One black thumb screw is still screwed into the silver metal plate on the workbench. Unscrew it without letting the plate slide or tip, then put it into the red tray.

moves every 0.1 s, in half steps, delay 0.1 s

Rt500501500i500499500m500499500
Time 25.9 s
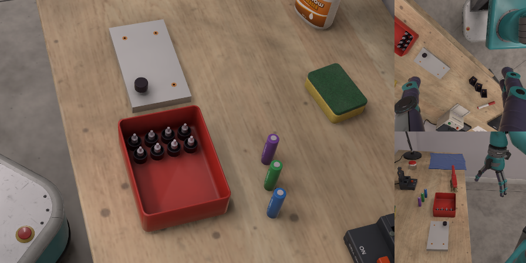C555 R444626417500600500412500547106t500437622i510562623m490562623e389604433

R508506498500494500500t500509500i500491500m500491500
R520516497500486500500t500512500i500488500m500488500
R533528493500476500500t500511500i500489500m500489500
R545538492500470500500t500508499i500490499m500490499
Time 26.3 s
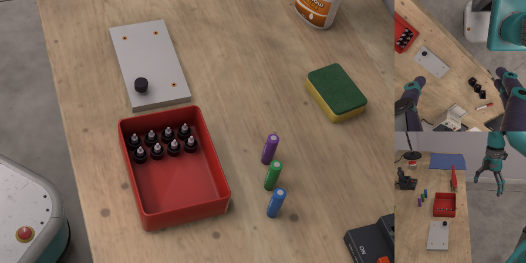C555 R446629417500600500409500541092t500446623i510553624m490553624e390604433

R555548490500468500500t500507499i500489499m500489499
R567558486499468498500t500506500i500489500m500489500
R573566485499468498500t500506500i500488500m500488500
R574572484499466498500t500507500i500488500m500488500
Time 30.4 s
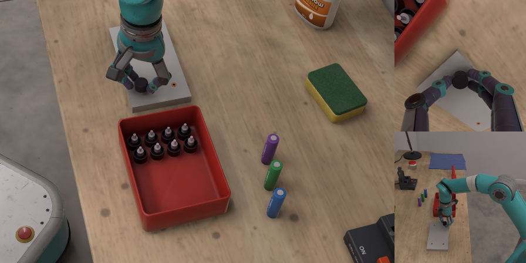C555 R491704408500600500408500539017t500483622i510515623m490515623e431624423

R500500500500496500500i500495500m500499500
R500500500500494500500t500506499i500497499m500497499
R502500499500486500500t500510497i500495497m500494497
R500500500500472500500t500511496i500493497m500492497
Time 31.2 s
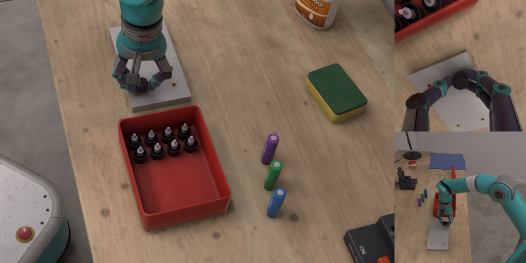C555 R491704408500600500400500497014t500484622i510512623m490513623e431624423

R500500500500384500500t500509497i500494498
R500500500500386500500t500510496i500493497m500493497
R500498500500386500500t500511496i500492497m500492497
R500498500500384500500
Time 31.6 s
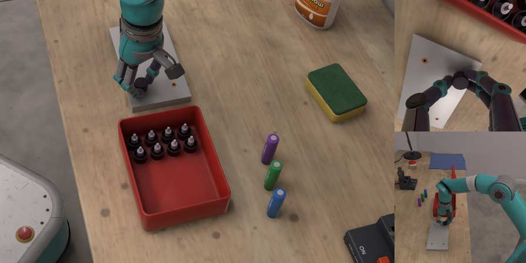C555 R491704408500600500443500418014t500484622i510512623m490513623e431624423

R500500500500386500500
R500500500500386500500
R500500500500384500500
R499498498500384500500
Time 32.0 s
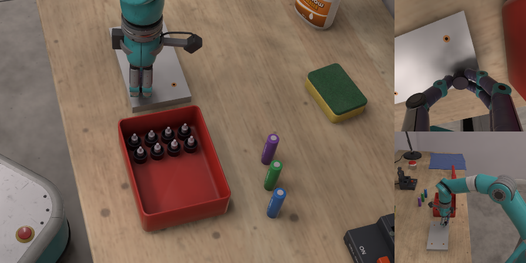C555 R491704408500600500522500402014t500484622i510512623m490513623e431624423

R499498498500386500500
R500500500500386500500
R500500500500386500500
R500500500500386500500
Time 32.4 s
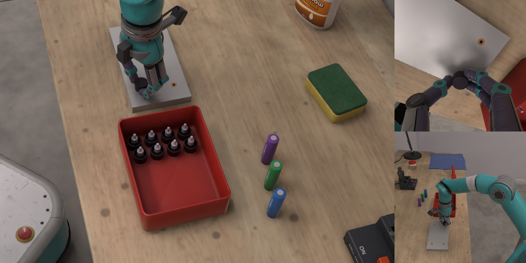C555 R491704408500600500587500450014t500484622i510512623m490513623e431624423

R500500500500386500500
R500500500500384500500
R500500500500384500500
R500500500500384500500
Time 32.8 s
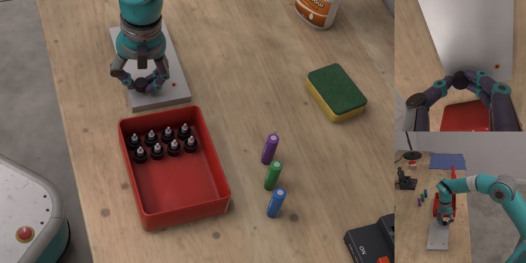C555 R491704408500600500595500530014t500484622i510512623m490513623e431624423

R502500499500386500500
R502500499501386502500
R500500500498386501500
R500500500498386501500
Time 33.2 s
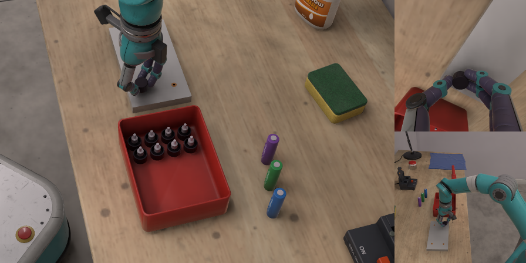C555 R491704408500600500552500586014t500484622i510512623m490513623e431624423

R500500500500384500500
R500500500501384502500
R500500500500386500500
R501500502500392500500
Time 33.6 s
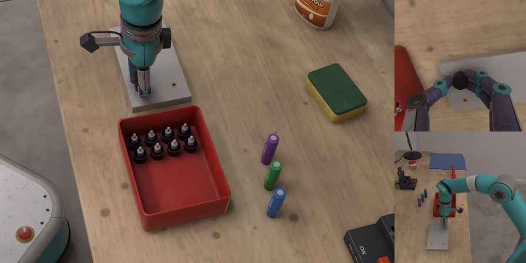C555 R491704408500600500462500593014t500484622i510512623m490513623e431624423

R500500500500430500500
Rt500511495i500493498
hold
hold
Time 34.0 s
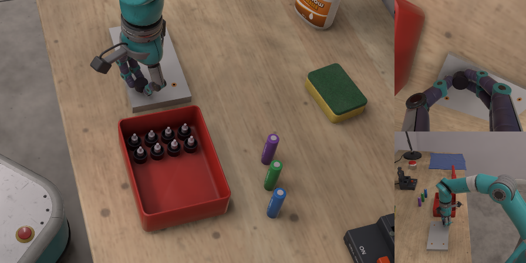C555 R491704408500600500428500570014t500484622i510512623m490513623e431624423

R501500502500502500500t500506498i500496499m500496499
R501500502500506500500t500500501i500500499m500499500
R500500500500516500500t500498500i500501500m500502500
R500500500500532500500t500497500i500503500m500503500
R500500500500566500500t500497500i500504500m500504500
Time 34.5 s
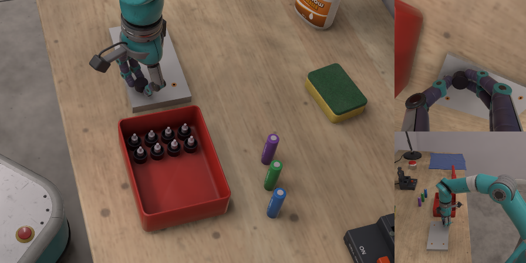C555 R491704408500600500434500575017t500482622i510513623m490514623e431624423

R500500500500596500500t500497500i500504500m500504500
R500500500500612500500i500504500m500504500
R500500500500614500500i500504500m500503500
R500500500500616500500
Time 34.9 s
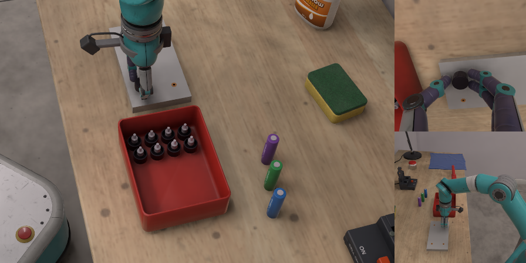C555 R491704408500600500486500599023t500480622i510517623m490518623e431624423

R500500500500616500500
R500500500500614500500m500501500
R500500500500614500500
R500498500500616500500
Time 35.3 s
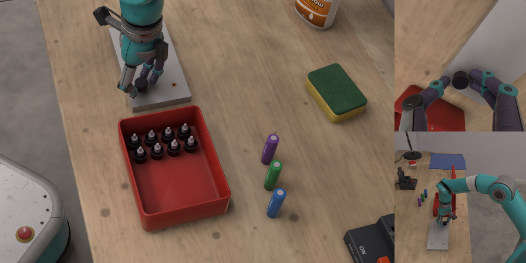C555 R491704408500600500564500577026t500479622i510520623m490520623e431624423

R500498500500616500500
R500500500499616498500
R500500500499616498500
R501500502500614500500
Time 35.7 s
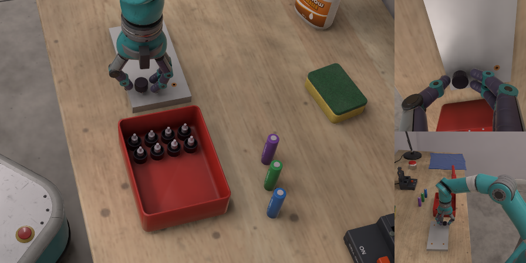C555 R491704408500600500600500505026t500479622i510520623m490520623e431624423

R500500500500614500500
R500500500500614500500
R500500500500616500500
R500500500499616498500
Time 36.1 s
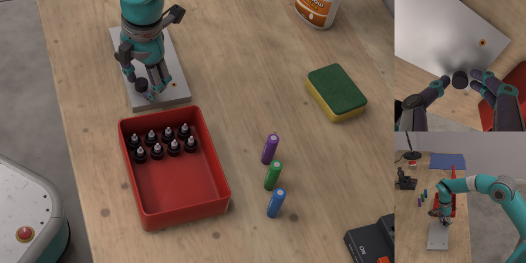C555 R491704408500600500571500430026t500479622i510520623m490520623e431624423

R500500500499616498500
R498498501500614500500
R500500500500614500500
R500500500500616500500
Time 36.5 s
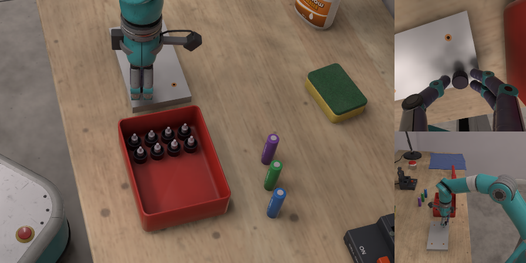C555 R491704408500600500486500401026t500479622i510520623m490520623e431624423

R500500500500616500500
R500500500500616500500
R500500500500616500500
R501500502499616498500
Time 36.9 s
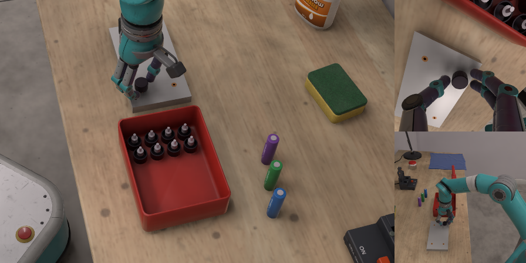C555 R491704408500600500424500436026t500479622i510520623m490520623e431624423

R500500500499614498500
R500500500500614500500
R500500500500608500500
R500500500500570500500
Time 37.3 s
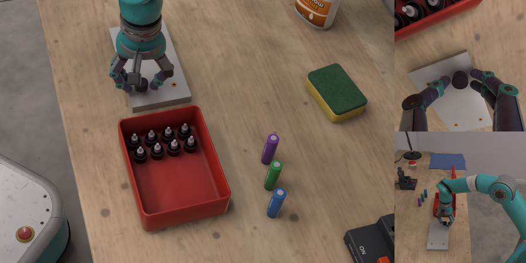C555 R491704408500600500401500513026t500479622i510520623m490520623e431624423

hold
R500500500
hold
Rt500504500i500497500m500496500
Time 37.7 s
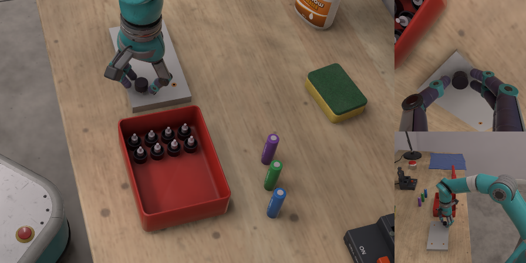C555 R491704408500600500409500542026t500479622i510520623m490520623e431624423

R500500500500498500500t500505500i500496500m500495500
R500500500500494500500t500505500m500495500
R500500500500484500500t500505500i500496500m500495500
R500500500500468500500t500499500i500496500m500495500
R500500500500436500500t500499500i500496501m500495500
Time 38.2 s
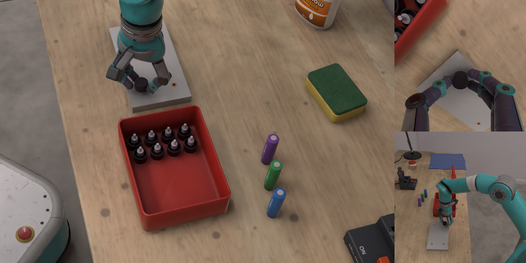C555 R491704408500600500407500538018t500483623i510516623m490515623e431624423

R501500502500404500500i500496501m500500499
R500500500500388500500i500495500
R500500500500384500500t500503499i500498499m500498499
R500500500500384500500t500507498i500496498m500494499
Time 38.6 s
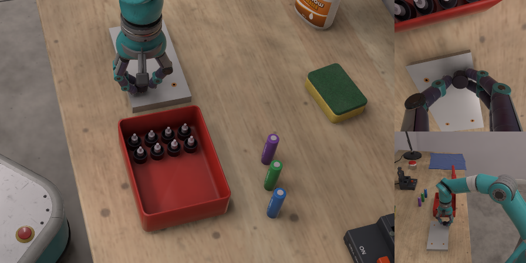C555 R491704408500600500405500468017t500482623i510513624m490514623e431624423

R500500500500386500500t500509497i500495497m500493498
R500500500500386500500i500494497
R500498500500384500500i500494498
R500498500500384500500
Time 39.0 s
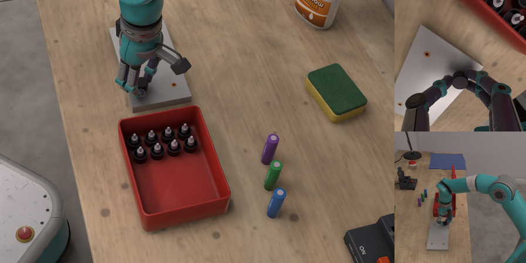C555 R491704408500600500450500413014t500484622i510513623m490512623e431624423

R500500500500384500500
R500500500500384500500
R500498500500386500500
R500498500500384500500
